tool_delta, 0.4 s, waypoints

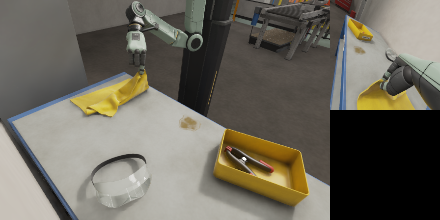R -90 395 753, 1 99 -17, 9 -17 -98, 0, tips 18 44 148, 23 63 150, 8 54 75, -14 52 67. Camera 525, 3 64 77, 100 -5 0

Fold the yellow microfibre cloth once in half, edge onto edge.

R506508506503500500500t506536484i506465481m500500500r500500500
